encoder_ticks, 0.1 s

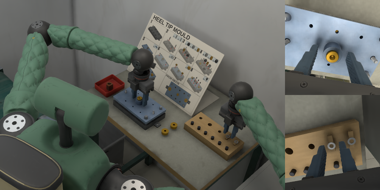R joints 94 68 -79 123 -81 101 -111, 619 -352 66, 0 0 -100, -24 -97 0, 26. L joints 98 37 -83 125 102 -96 75, 569 44 69, -1 0 -100, -25 -97 0, 55. Torso joints 455. Camera -594 -631 1283, 65 37 -66, 54 -84 6
3112,2825,1150,3444,1124,3198,787,26,3163,2473,1106,3476,3210,957,2901,55,455

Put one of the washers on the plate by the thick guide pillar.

3112,2825,1150,3444,1124,3198,787,26,3181,2472,1123,3464,3236,940,2896,55,455
